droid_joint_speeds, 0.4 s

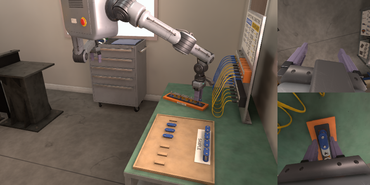R joints 36 55 -57 66 -65 -19 -5, 438 -483 906, 0 0 -100, -100 -4 0, 36. L joints 2 5 35 103 10 -107 -44, 361 501 1008, 0 0 -100, 0 -100 0, 94. Torso joints 634. Base. Camera -777 -1092 1539, 66 63 -41, 68 -73 -2

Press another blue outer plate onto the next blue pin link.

[-0.18, 0.29, 0.06, 0.48, 0.00, 0.02, 0.14, 0.61, 0.00, 0.00, 0.00, 0.00, 0.00, 0.00, 0.00, 0.00, 0.000, 0.000, 0.000, 0.000]
